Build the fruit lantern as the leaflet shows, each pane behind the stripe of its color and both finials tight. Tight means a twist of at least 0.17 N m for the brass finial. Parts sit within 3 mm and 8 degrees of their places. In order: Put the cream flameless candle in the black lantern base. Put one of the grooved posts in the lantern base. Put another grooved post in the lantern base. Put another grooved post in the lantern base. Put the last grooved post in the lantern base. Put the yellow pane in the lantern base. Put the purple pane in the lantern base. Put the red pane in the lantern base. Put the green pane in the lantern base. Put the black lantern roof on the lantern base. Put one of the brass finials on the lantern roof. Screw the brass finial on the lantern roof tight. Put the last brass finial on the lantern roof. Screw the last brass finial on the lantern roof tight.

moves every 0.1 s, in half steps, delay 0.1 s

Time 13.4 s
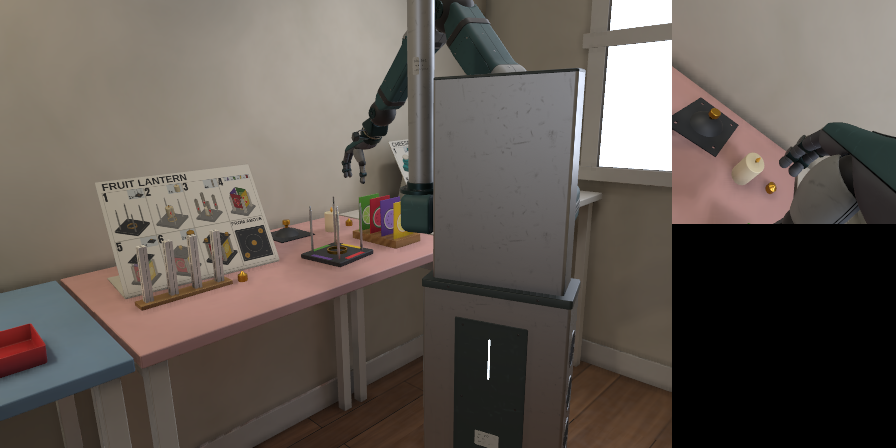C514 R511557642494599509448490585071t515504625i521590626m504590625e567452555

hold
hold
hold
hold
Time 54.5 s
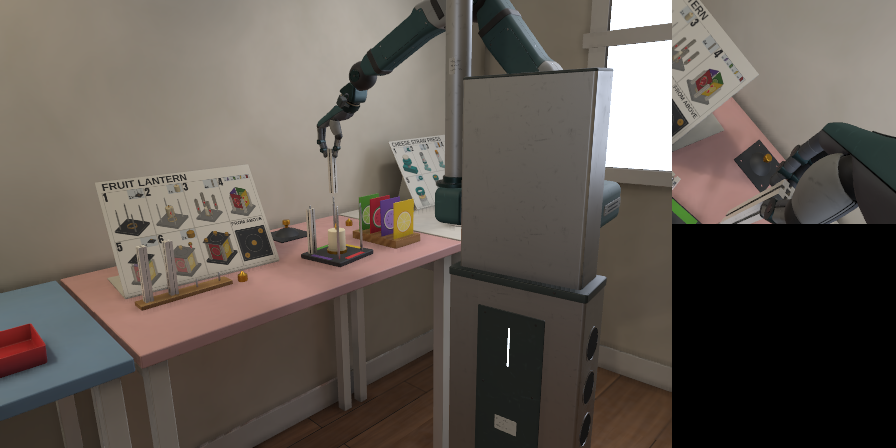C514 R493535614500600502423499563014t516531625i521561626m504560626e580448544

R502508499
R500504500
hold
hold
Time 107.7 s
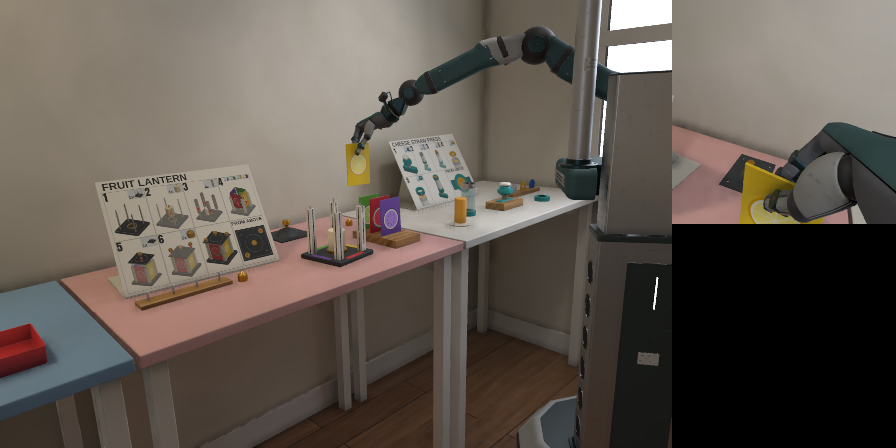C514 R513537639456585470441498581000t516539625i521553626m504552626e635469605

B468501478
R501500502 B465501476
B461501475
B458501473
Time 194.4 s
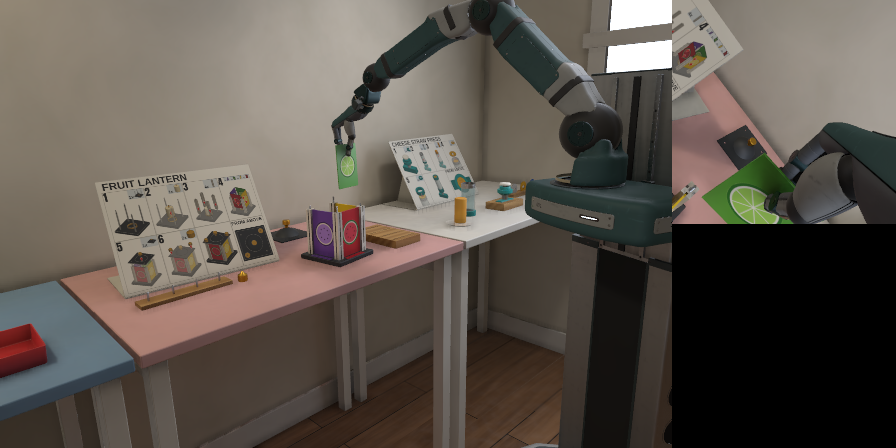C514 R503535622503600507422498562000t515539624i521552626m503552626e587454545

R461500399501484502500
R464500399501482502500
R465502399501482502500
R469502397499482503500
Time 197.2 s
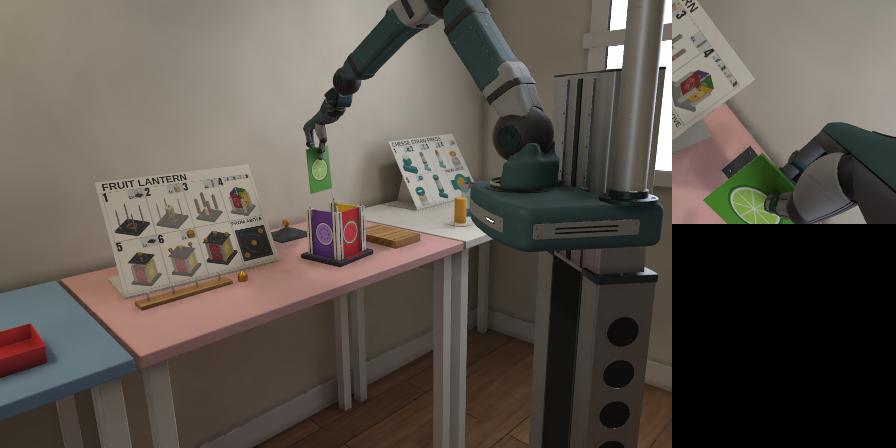C514 R484536616501600509425495566000t515538625i521553626m504552625e562446537

hold
hold
hold
R503502467501496502500
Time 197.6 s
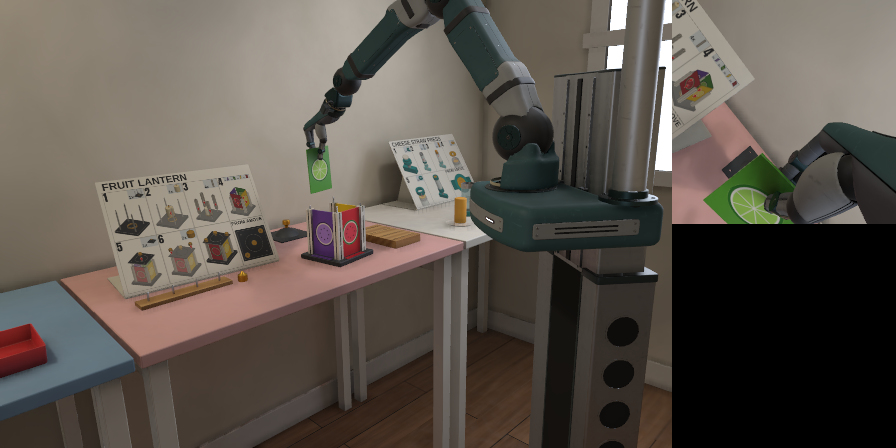C514 R484536616501600509425495566000t515538625i521553626m504552625e562447537

R505508436504492503500
R505524436504492503500
R503538453501494502500
R501532475
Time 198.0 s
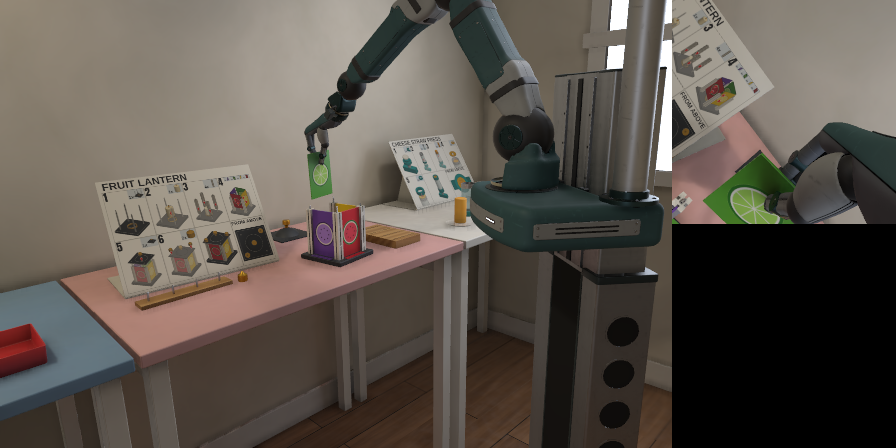C514 R485540606499599511422492562000t515538625i521553626m504552625e564444533

R500518491
R500508496
R499504498
hold
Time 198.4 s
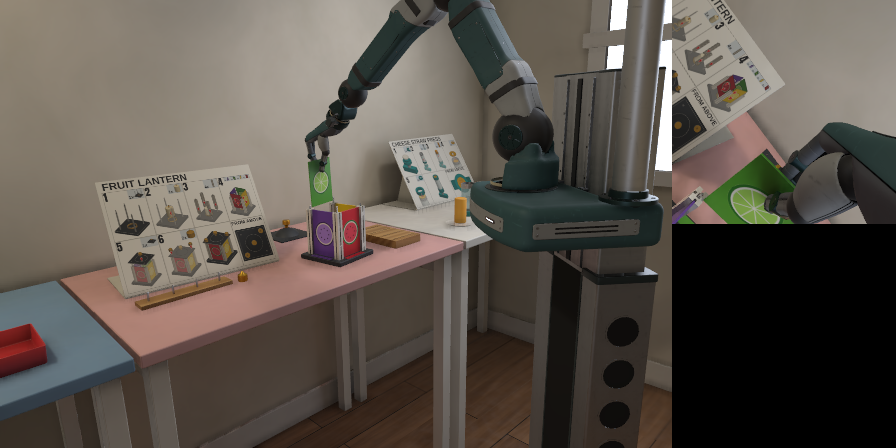C514 R485544603499599511422492562000t515538625i521553626m504552625e563444533

R500500500
hold
hold
R500502500t501507498
R500506500
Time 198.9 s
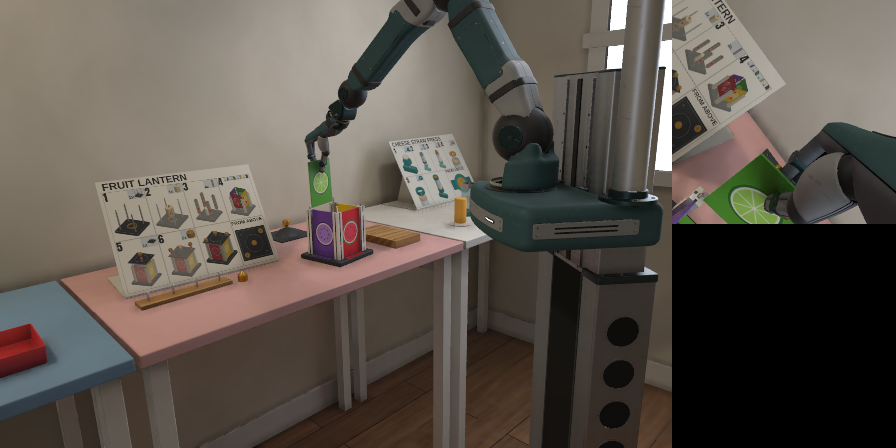C514 R485544604499599511422492562000t515538625i521553626m504552625e563444533

R500508500
R500508500
R500510500
R501510497
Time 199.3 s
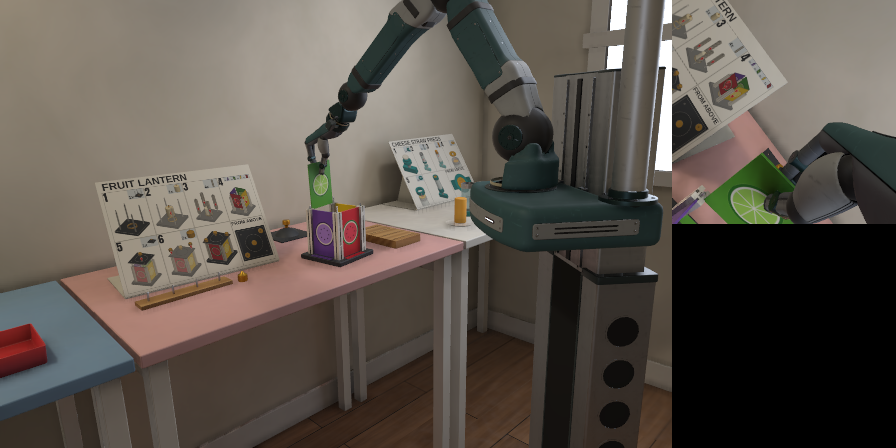C514 R485546604499599511422492562000t515538625i521553626m504552625e562444533

hold
R500502500
hold
hold
R500506500
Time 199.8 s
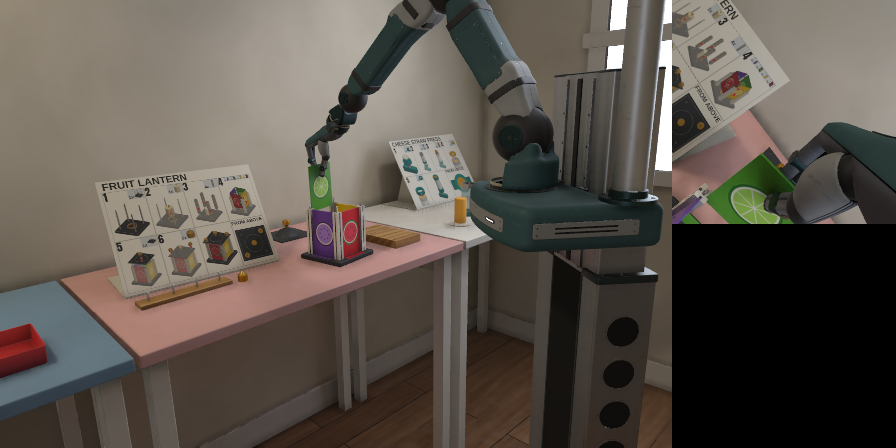C514 R485547603499599511422492562000t515538625i521553626m504552625e562445534

R500514500
R501526502
R501536502m500498499
R502546504
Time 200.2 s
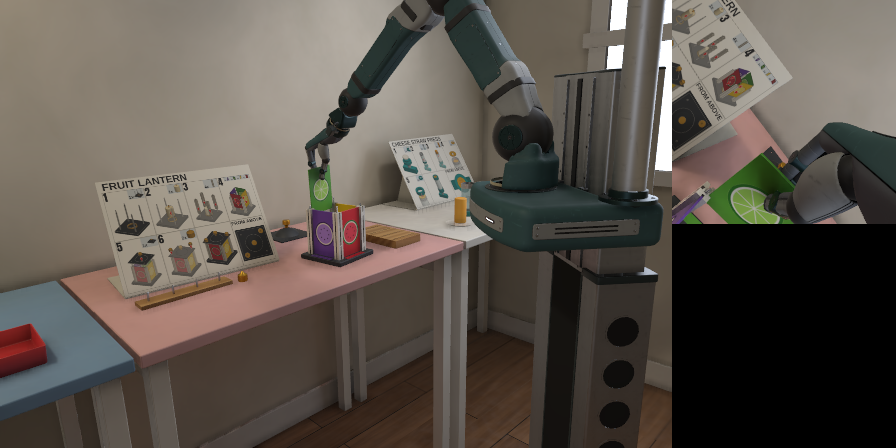C514 R485551604499599511422492562000t515538625i521553626m504552625e560446536

R502554504
R502558504501500502500
R502558504
R504560503
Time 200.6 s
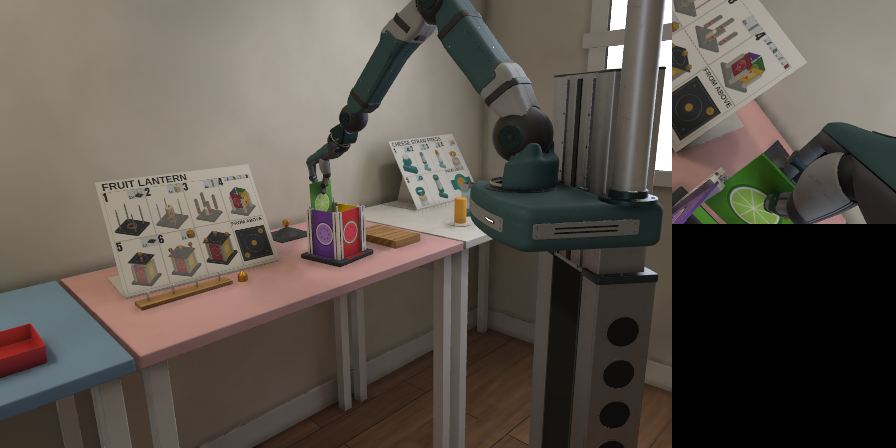C514 R485562604498599511422492562000t515538625i521553626m504553625e555451541

R503560501500500500500
R500552500
R500538500
R502524499
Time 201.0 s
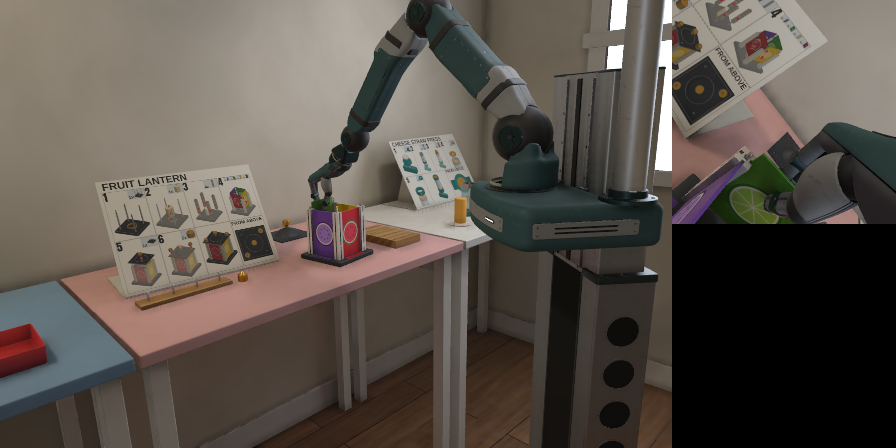C514 R486574604499599511422492562000t515538625i521553626m504553625e551456545

R500514500
R500508500
R500504500
R500502500
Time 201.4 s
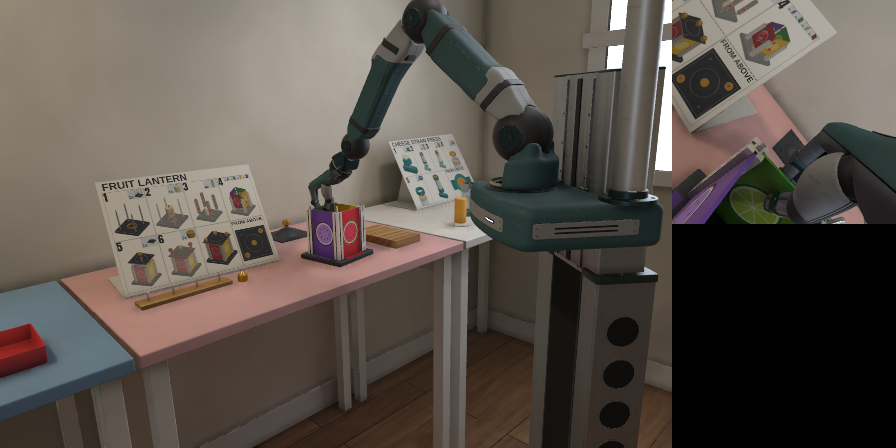C514 R486577604498599511422492562000t515538625i521553626m504553625e550457546

hold
hold
Rt500504499i500498499m500499500
Rt501500500i500499500m500500501
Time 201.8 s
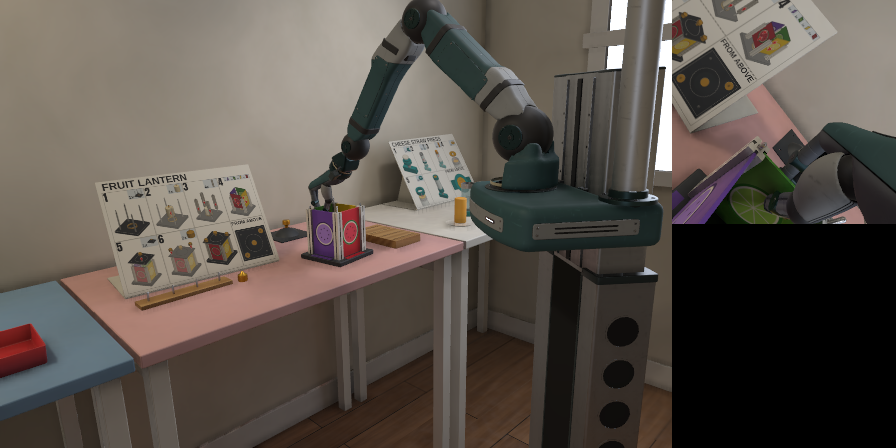C514 R486577604498599511422492562000t515538625i521553626m504553625e550458546

Rt500498500i500502500m500502500
Rt500496500i500505500m500504499
Rt500490499i500513499m500511499
hold
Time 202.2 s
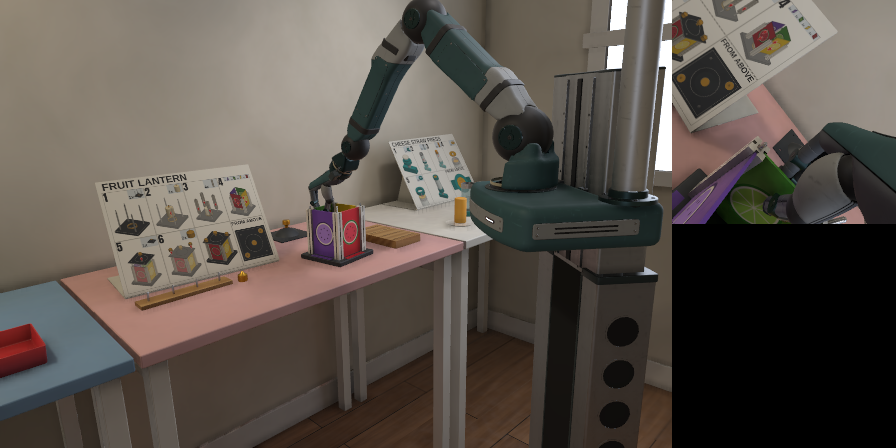C514 R486577604498599511422492562005t515535625i521556626m504556625e550458546

Rt500495500i500507500m500507500
Ri500502500
R500486500
R500462500
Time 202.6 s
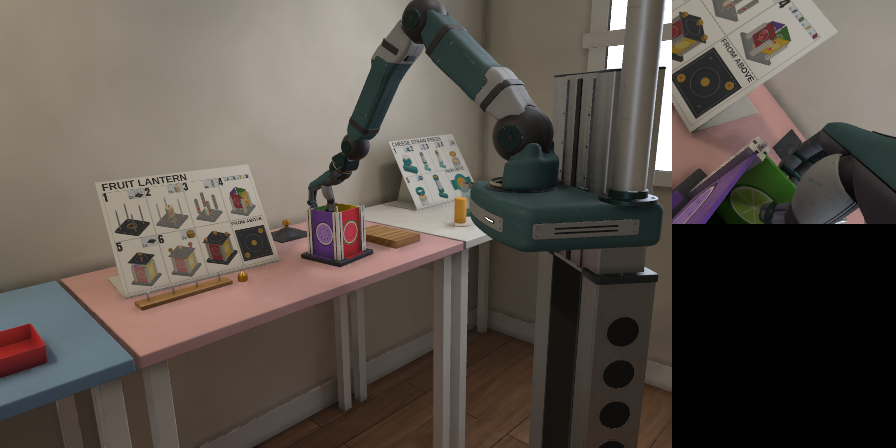C514 R486577604498599511422492562021t515528624i521565626m504565625e550458546

R501434497
R499410498
R485414483500496500500
R462438457497490499500
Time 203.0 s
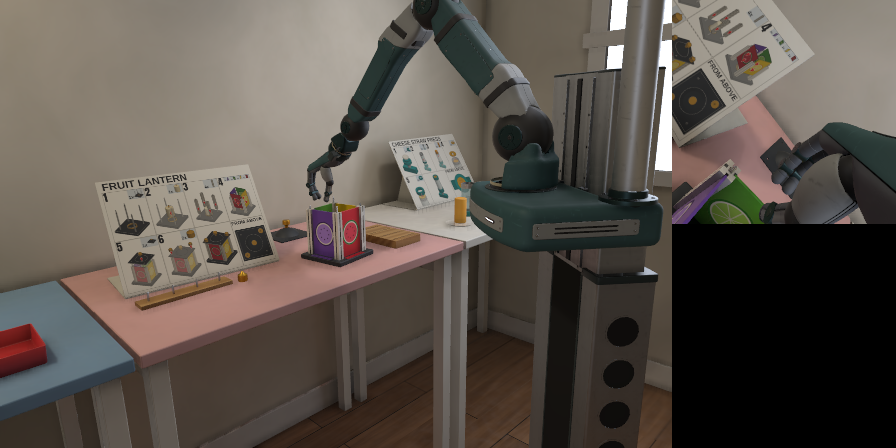C514 R485562604498599511422491562021t515529625i521565625m504565625e555451541

R444468435495486498500
R435488423495484498500
R434498417496484500500
R437502413496482500500
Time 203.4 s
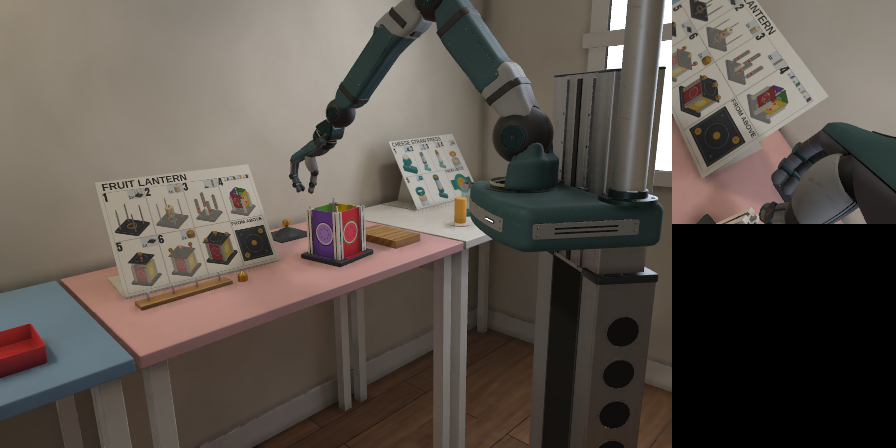C514 R472556588498600508415494552021t515529625i521565625m504565625e554448532

R441502409496482500500
R445502407496482500500
R449502405496484500500
R452504403495484498500
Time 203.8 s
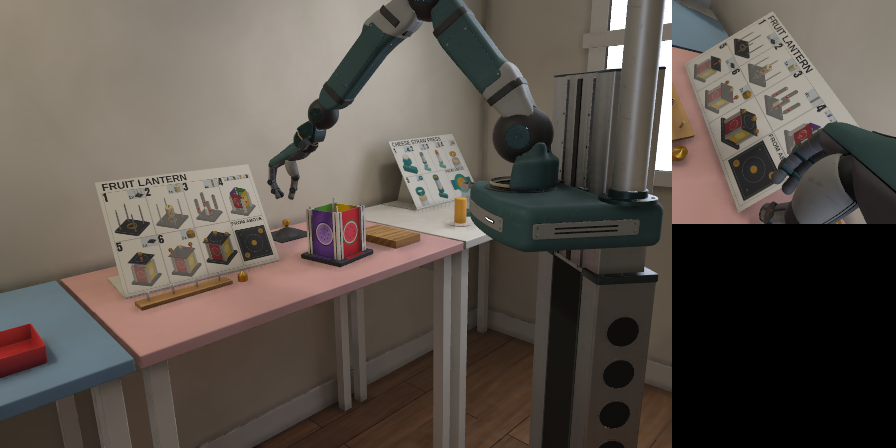C514 R462556572498600506410495543021t515529625i521565625m504565625e551448528

R455504400496482497500
R458502398496482497500
R463500398496484500500
R466500396496484500500
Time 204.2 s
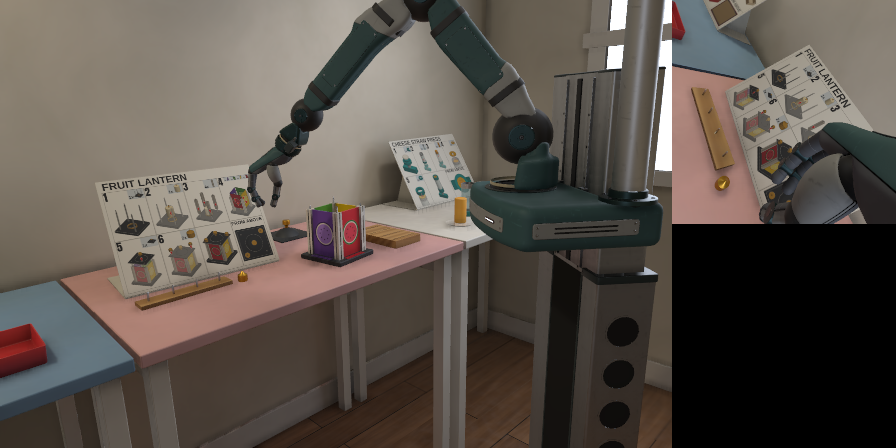C514 R453557551499600503405498531021t515529625i521565625m504565625e547449522

R474500406496484497500
R481500424496488497500
R489500452497494499500
R495500478
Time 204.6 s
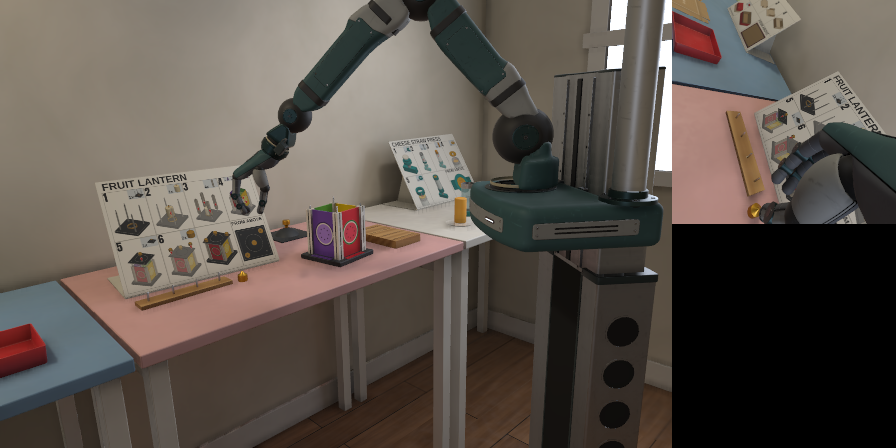C514 R448557534500600500402500521021t515529625i521565625m504565625e544450516

R498500492
hold
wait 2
B500500499
B500500490
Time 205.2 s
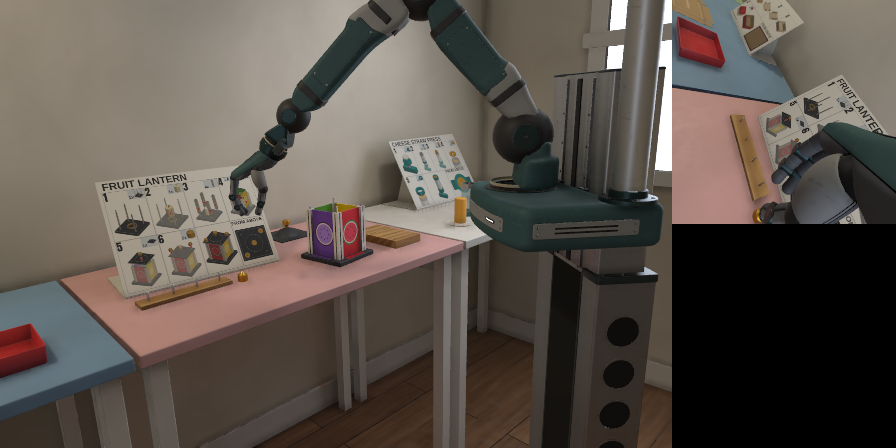C514 R448557532500600500402500521021t515529625i521565625m504565625e544450515

B500500473
R499500503 B500500455
R500500504 B500500443
B500500438
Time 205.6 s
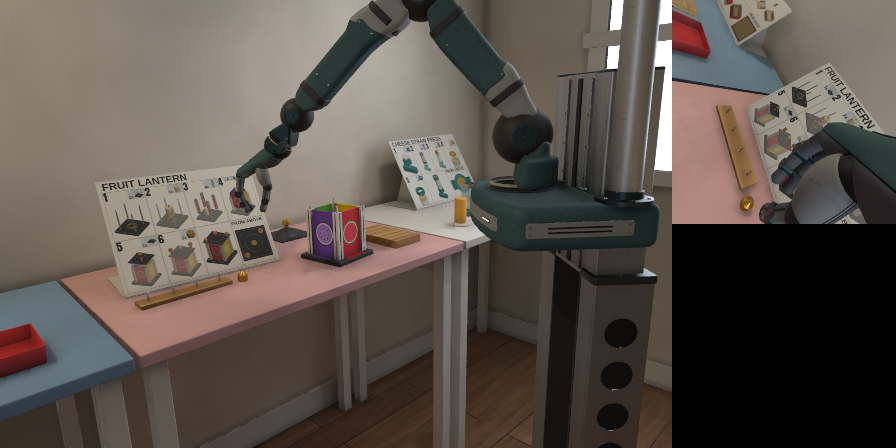C514 R450557543500600500404500528021t515529625i521565625m504565625e545450520

B500500441
B500500452
B500500469
R499500498 B501500486
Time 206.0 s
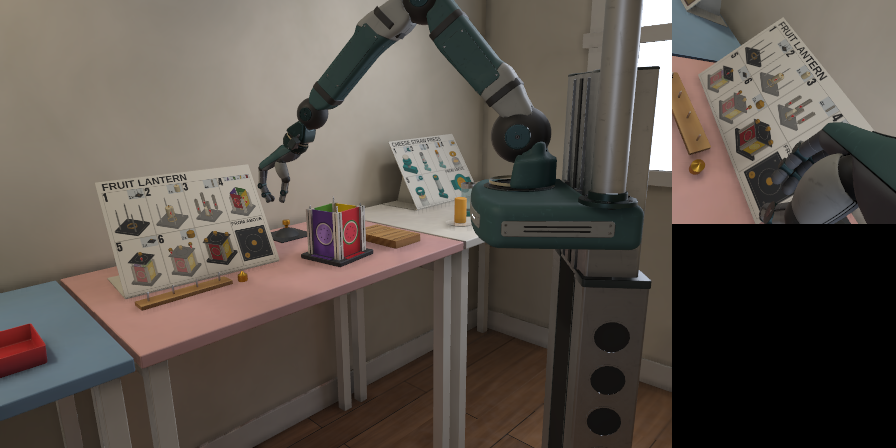C514 R459557570500600500410500544021t515529625i521565625m504565625e548450530

B504500488
R499500498 B510500476
R499500503 B516499458
B521499444
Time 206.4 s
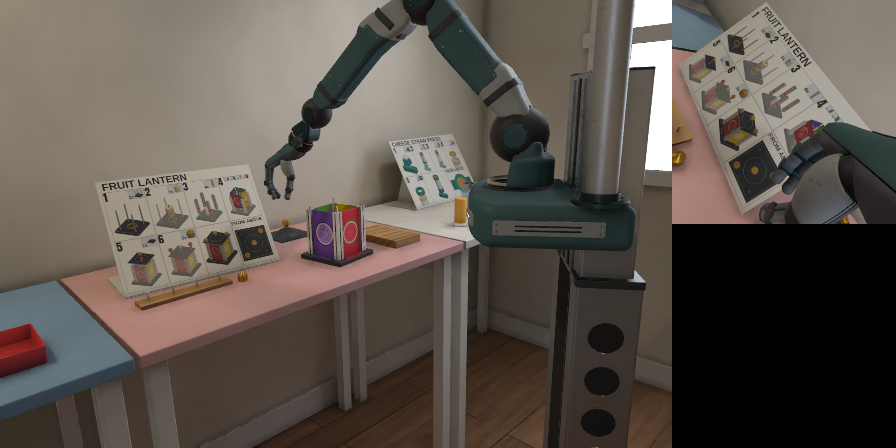C514 R461557577500600500413500549021t515529625i521565625m504565625e548450534

R499502503 B525499436
R501500502 B527498431
B526498430
R501500502 B524498436
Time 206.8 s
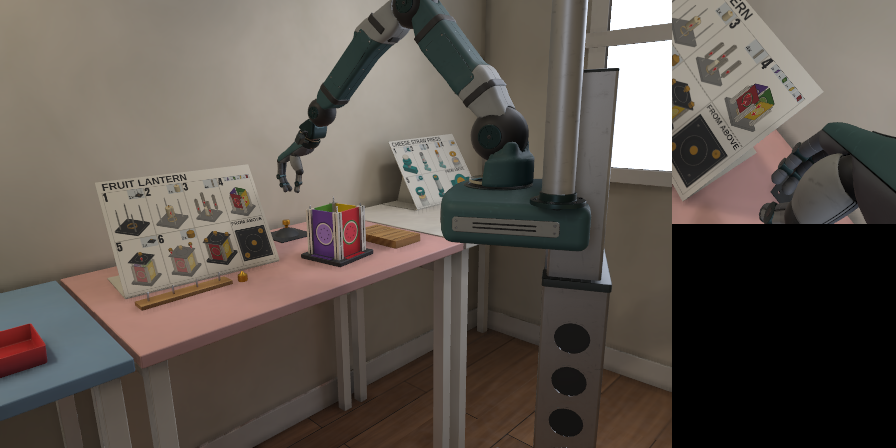C514 R466557606500600500423500563021t515529625i521565625m504565625e544450547

B520499448
B515499462
R501500497 B509500478
R501498497
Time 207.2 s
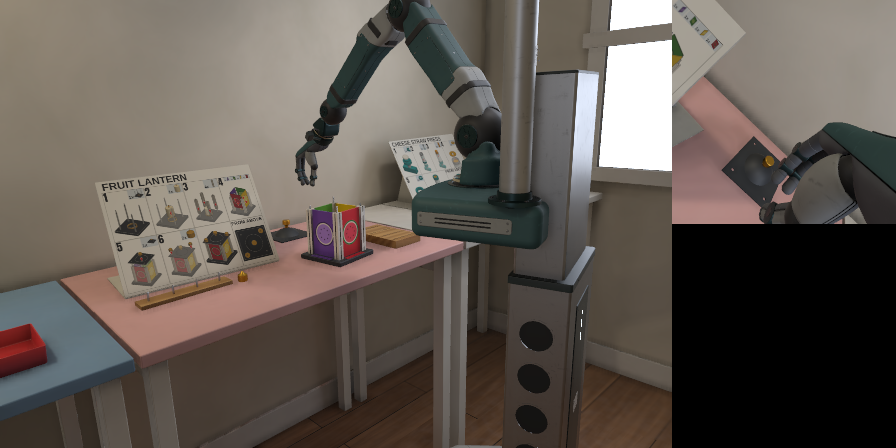C514 R476557630500600500434500575021t515529625i521565625m504565625e543450559

R498498496
R499498498
hold
hold
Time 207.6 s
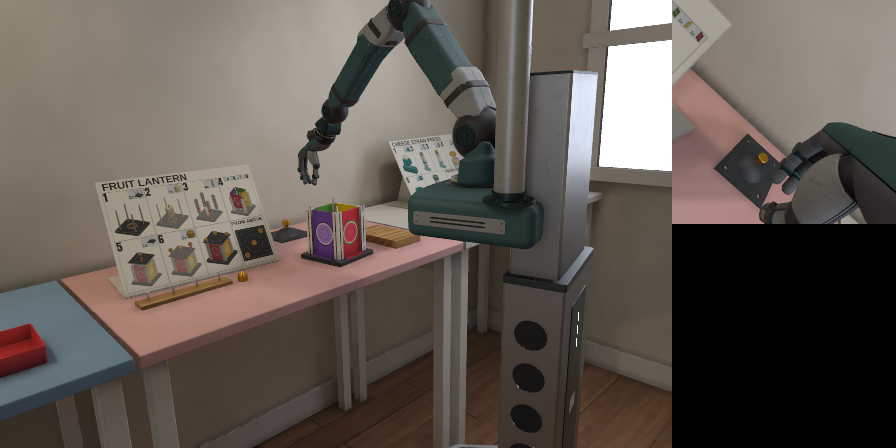C514 R477557632500600500435500576021t515529625i521565625m504565625e543450560

hold
R484510517t500496500i500504500m500505500
R467524537t500491500i500509500m500510500
R452538554t500491500
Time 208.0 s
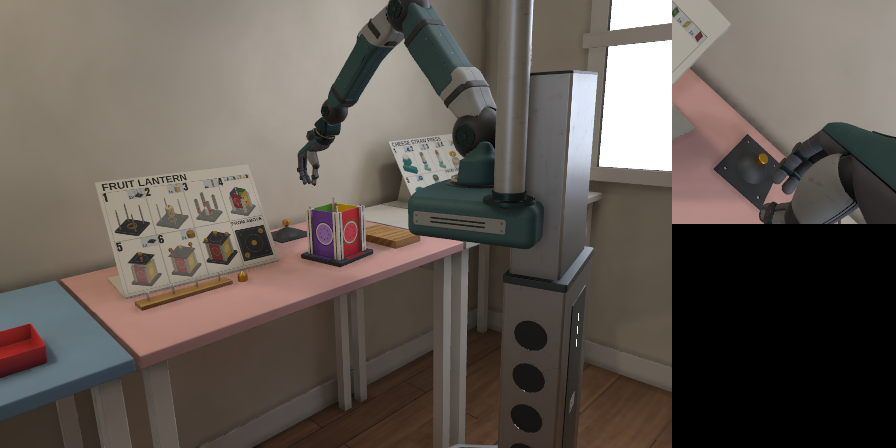C514 R475557633500600500435500576023t515528625i521566625m504566625e542451561

R442544566
R439546570
R439548570
R441552569
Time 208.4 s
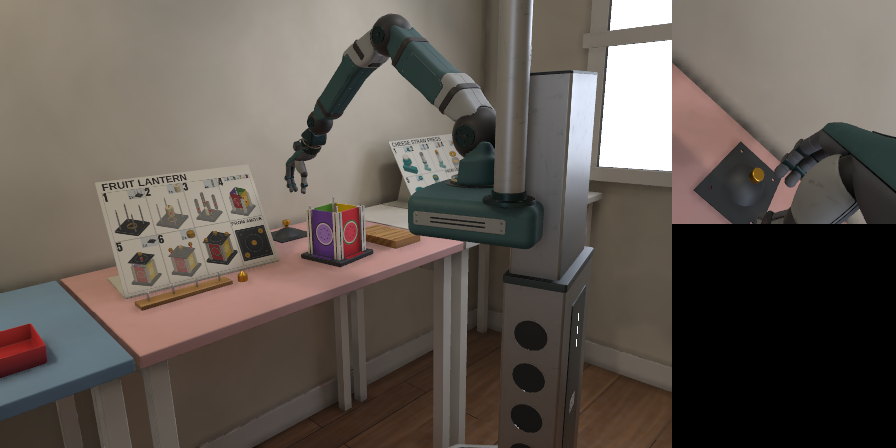C514 R462567648500600499435501576040t515519624i521574625m504575625e530469575

R445558563
R462576544
R478590523
R491580509
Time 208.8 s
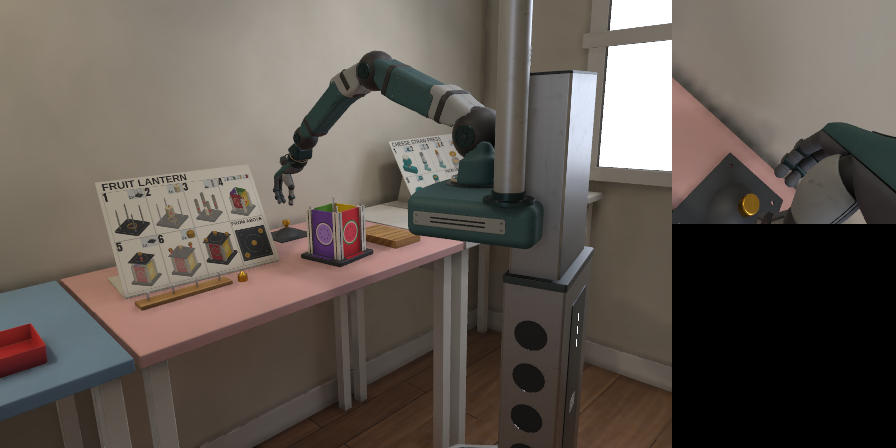C514 R453579659501600499435501576040t515519625i521574625m504575625e525484581

R498560501
R502536499
R500520500
R500512500
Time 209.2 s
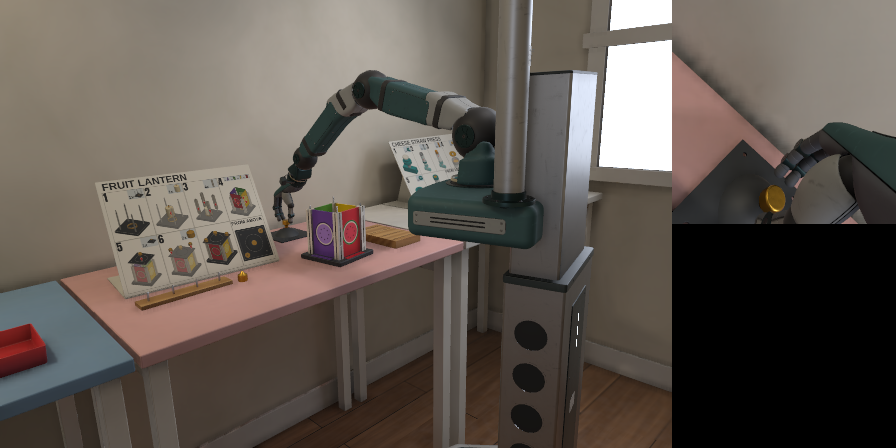C514 R452593660500600500435500576040t515519625i521574625m504575625e522493584

R500508500
hold
hold
hold
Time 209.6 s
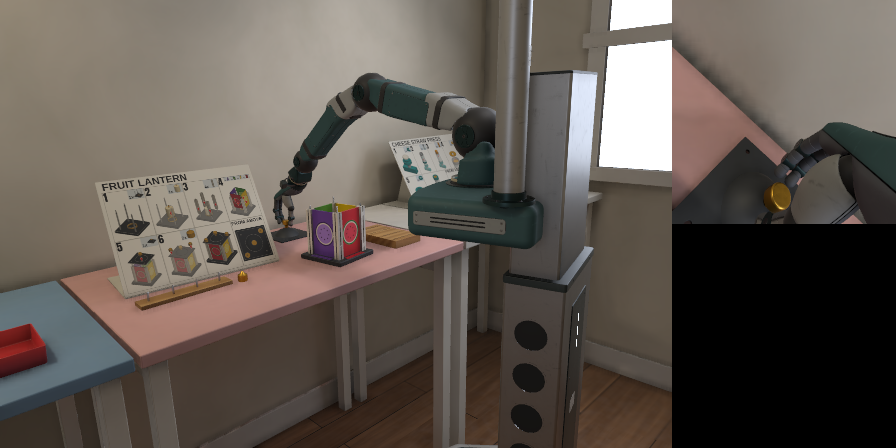C514 R452595660500600500435500576040t515519625i521574625m504575625e522494584

Rt500506500i500495500m500495500
hold
Rt500506500i500495500m500495500
Rt500505500i500495500m500495500
Rt500504500i500495500m500495500
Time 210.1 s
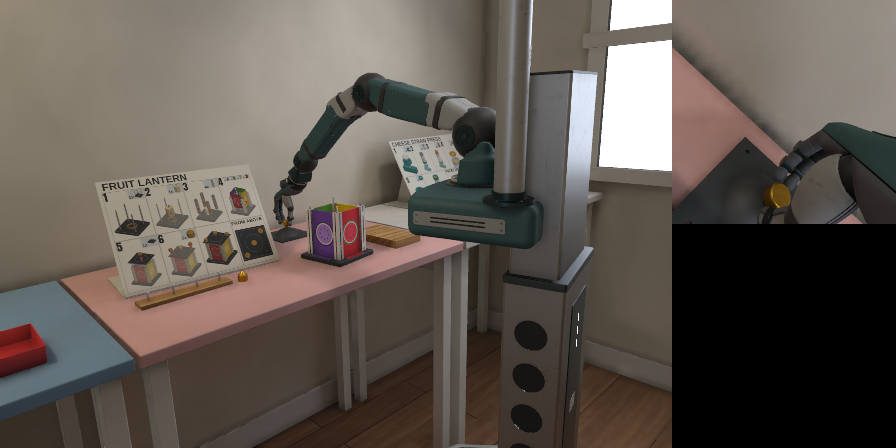C514 R452594660500600500435500576029t515525625i521569625m504569625e522494584

Rt500505500i500495500m500495500
Rt500499500i500495500m500495500
Rt500499500i500495500m500495500
Rt500502500i500499500m500500499
